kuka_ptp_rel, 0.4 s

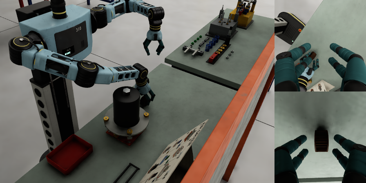R joints 73 -20 -105 54 -96 57 82, 405 220 52, 3 27 -96, -99 10 0, 58, tips 18 -37 131, 19 37 131, -19 37 131, -19 -37 131. L joints 94 97 -85 127 -85 97 69, 342 389 260, 0 -1 -100, 77 64 0, 40, tips 19 28 131, 19 -28 131, -19 -28 131, -19 28 131. Torso joints 731. Base. Camera 971 -743 953, -43 67 -61, 83 56 3

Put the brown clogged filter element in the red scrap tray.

R: PTP_REL {A1 -0.22, A2 -0.15, A3 -0.07, A4 -0.39, A5 0.01, A6 -0.11, A7 -0.22}
R: GRIP(58.3)
L: GRIP(40.3)
